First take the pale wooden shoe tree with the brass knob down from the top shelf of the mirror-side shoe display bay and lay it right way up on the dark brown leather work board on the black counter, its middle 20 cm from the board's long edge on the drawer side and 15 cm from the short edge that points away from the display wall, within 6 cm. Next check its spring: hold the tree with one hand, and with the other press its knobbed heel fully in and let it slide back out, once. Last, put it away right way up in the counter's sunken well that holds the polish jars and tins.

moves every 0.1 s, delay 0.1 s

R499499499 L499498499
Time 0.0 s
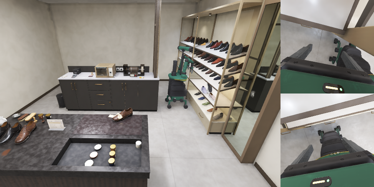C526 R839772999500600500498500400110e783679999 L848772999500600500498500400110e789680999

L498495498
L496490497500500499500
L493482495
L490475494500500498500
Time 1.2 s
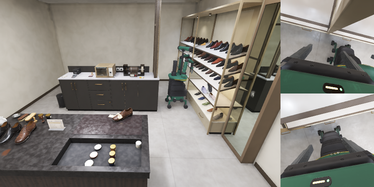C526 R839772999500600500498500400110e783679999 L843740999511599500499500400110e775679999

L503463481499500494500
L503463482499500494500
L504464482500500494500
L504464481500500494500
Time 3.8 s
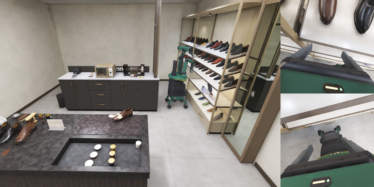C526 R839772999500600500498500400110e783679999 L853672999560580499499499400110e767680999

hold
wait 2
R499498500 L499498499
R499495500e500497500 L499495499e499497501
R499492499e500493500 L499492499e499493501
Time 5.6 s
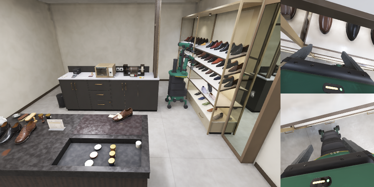C526 R839747999500600500498500400110e782655999 L853646999560580499499499400110e769655999

R499477499e499479500 L499477500e500479500
R499479499e500479500 L499478499e499479499
R500478500e500479500 L499478499e499479500
R499479500e500479500 L499478499e499479500
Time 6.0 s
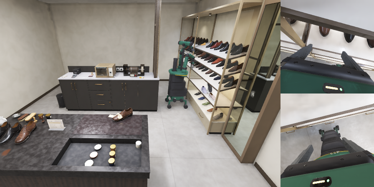C526 R839737999500600500498500400110e782645999 L853637999560580499499499400110e769646999

R499478499e500479500 L499477500e500479500
R499478499e500479500 L499478499e499479499
R499477499e499479500 L499477499e500479500
R499477500e500479500 L498477499e500479500
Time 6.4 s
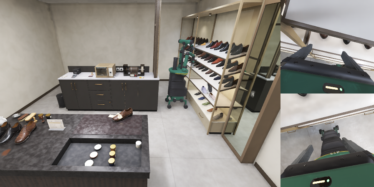C526 R839729999500600500498500400110e782638999 L853629999560580499499499400110e769639999

R499478500e500479500 L498478499e499479499
R499478499e500479500 L499477499e500479500
R499478499e500479500 L499477499e500479500
R499478499e500479500 L499479499e498479500
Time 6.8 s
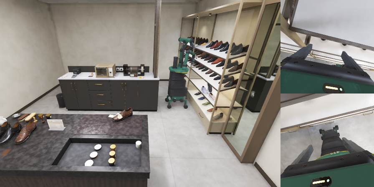C526 R839720999500600500498500400110e782629999 L853620999560580499499499400110e769630999

R499477499e500479500 L499478499e499479500
R499478500e500479500 L498477499e500479500
R499477500e500479500 L498477500e501479500
R499478499e500479500 L499478500e499479500
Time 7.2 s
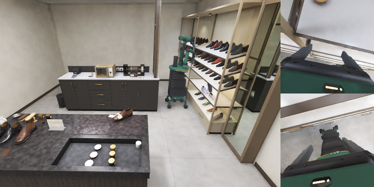C526 R839711999500600500498500400110e782620999 L853611999560580499499499400110e769620999

R499478499e500479500 L499478499e499479500
R499477499e500479500 L499477499e500479500
R499478499e500479500 L499478499e499479499
R499478500e500479500 L499477499e500479500
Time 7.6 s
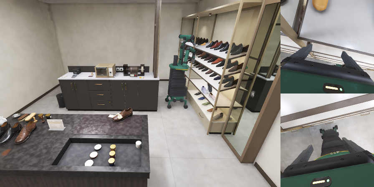C526 R839700999500600500498500400110e782609999 L853600999560580499499499400110e769609999

R499478500e500479500 L498477499e500479500
R499478499e500479500 L498478499e499479499
R499478499e500479500 L499478499e499479499
R499478499e500479500 L499478499e499479500
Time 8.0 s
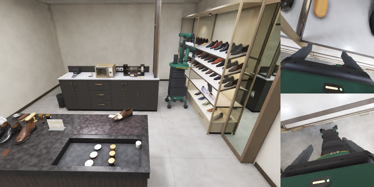C526 R839693999500600500498500400110e782602999 L853593999560580499499499400110e769602999

R499477500e500479500 L499477499e500479501
R499477500e500479500 L498477499e500479500
R499478499e500479500 L498477500e500479500
R499478499e500479500 L499478499e500479500
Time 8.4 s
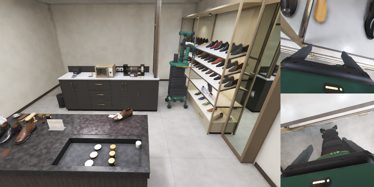C526 R839683999500600500498500400110e782592999 L853583999560580499499499400110e769593999

R499479499e500479500 L499479499e498479499
R499482499e501479500 L499482499e495480497
R499485499e502481501 L498485499e493482497
R499488499e501486500 L498488499e496487498
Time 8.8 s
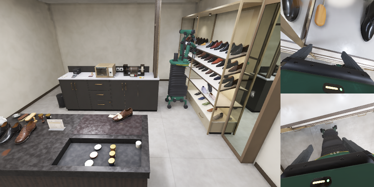C526 R840675999500600500498500400110e783583999 L853575999560580499499499400110e768584999

R498492500e500492500 L499491499e499492499
R499495500 L499495499
L499497499
hold
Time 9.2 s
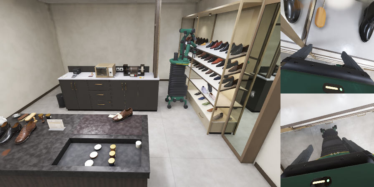C526 R839672999500600500498500400110e783579999 L853572999560580499499499400110e767580999

R499498499
hold
hold
L502498500501500499500
L507497502
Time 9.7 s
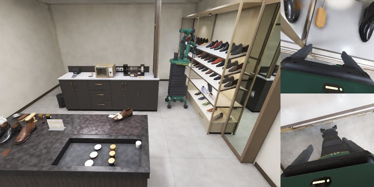C526 R840672999500600500498500400110e783579999 L853572999560580499499499400110e767580999

L515497505500500498500
L522497508500500496500
L528496510500500495500
L531496510500500495500
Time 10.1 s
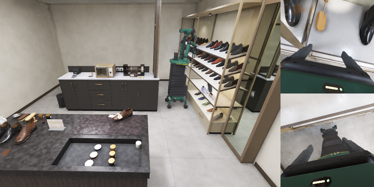C526 R839672999500600500498500400110e783579999 L860571999563578499499500400110e770579999

L533497510500500495500
L535498511500500494500
L535501511500500494500
L534503511501500495500
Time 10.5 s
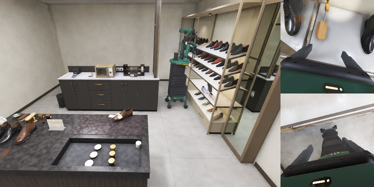C526 R840672999500600500498500400110e783579999 L876571999568573499498500400110e779579999

L532504510501500496500
L528504508500500496500
L522503505
L514502504500500497500
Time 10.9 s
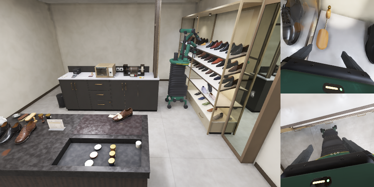C526 R840672999500600500498500400110e783579999 L889573999572570499498501400110e785579999

L507500502
hold
hold
hold
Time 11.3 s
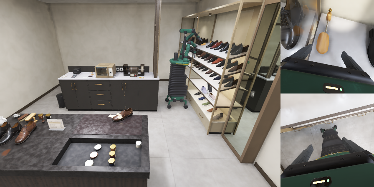C526 R840672999500600500498500400110e783579999 L894574999573568499498500400110e787579999

hold
hold
hold
L499498498
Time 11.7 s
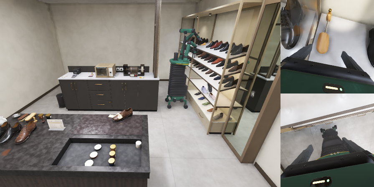C526 R840672999500600500498500400110e783579999 L894574999573568499498501400110e786579999

hold
hold
L498498499500500500491
L502500500
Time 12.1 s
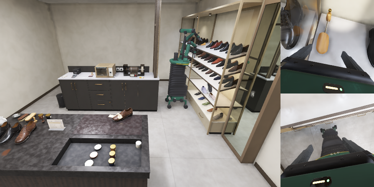C526 R840672999500600500498500400110e783579999 L894574999573568499498501400110e787579999

L506502502500499499500
R499499499 L512504504
L516506506500498499500
L519508508500498498500
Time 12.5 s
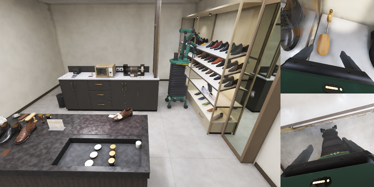C526 R840672999500600500498500400110e783579999 L898576999574568500499500400101e789580999

L521510509500498498500
L520511507500498498500
L520512504500498497500
L519512502
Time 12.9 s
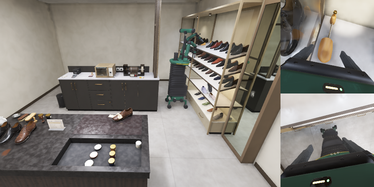C526 R840672999500600500498500400110e783579999 L908581999575566502503500400101e793580999

L519513501500499498500
L519514500500499499500
L518515499
L516515499
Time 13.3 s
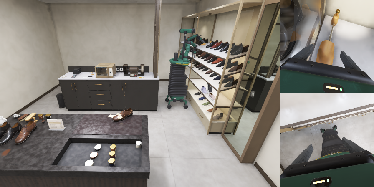C526 R840672999500600500498500400110e783579999 L917588999576565503504500400101e797581999

L513514499
L509510499
L505505499
L501502499
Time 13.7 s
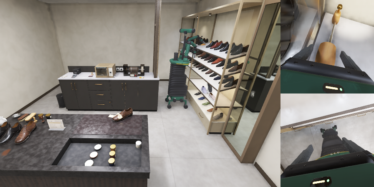C526 R840672999500600500498500400110e783579999 L923594999576565503504500400101e800583999

hold
hold
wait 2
L500500498
L502501499
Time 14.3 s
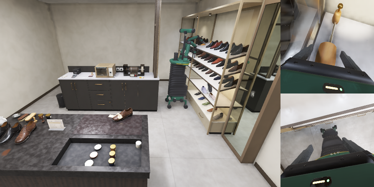C526 R840672999500600500498500400110e783579999 L923595999576564503504500400101e800583999

L503502499
L502502499
L502503499
L503502499
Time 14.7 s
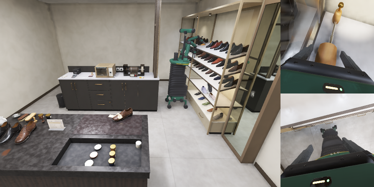C526 R840672999500600500498500400110e783579999 L925596999576564503504500400101e801583999

L503502499
L503502499500500499500
L502501499
hold
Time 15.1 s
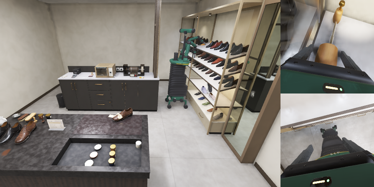C526 R840672999500600500498500400110e783579999 L927598999577564503504500400101e803583999

hold
hold
hold
L498499499500500500460
L498499499500500500460
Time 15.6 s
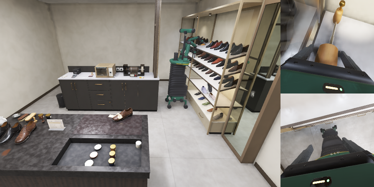C526 R840672999500600500498500400110e783579999 L927598999577564503504500400093e803583999

L498498498500500500460
L498498498500500500460
L498498498500500500490
L498498498500500500490
L498498498500500500490
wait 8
L497495498
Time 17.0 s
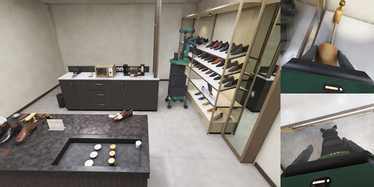C526 R840672999500600500498500400110e783579999 L927599999577564503504500400073e803583999

L497492498
L496488498
L494486497
L491485496
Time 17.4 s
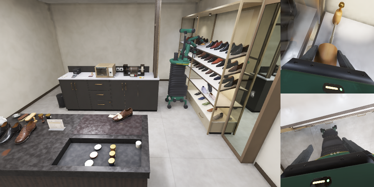C526 R840672999500600500498500400110e783579999 L926595999576564503504500400073e803584999

L490485495
L488486494
L487487493
L486489492
